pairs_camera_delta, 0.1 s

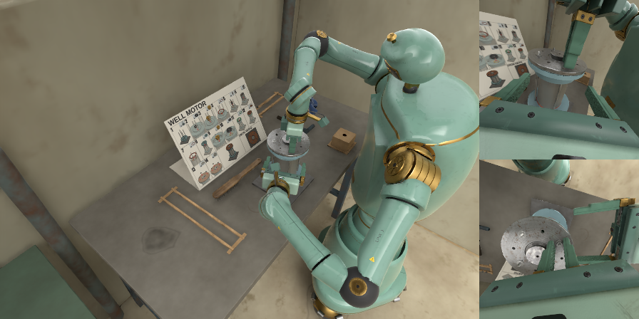R 178 -43 1056, 1 71 70, -21 69 -69, 17. L 155 14 1053, 27 -58 77, 96 18 -20, 108. Base. Camera 952, -1 -71 -70

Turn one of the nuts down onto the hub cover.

R: position x=+0 y=+0 z=+1 rotation rx=-0.2 ry=-9.4 rz=-9.5 | L: position x=+0 y=+0 z=+0 | base forward=+0 left=+0 turn_left=+0.0
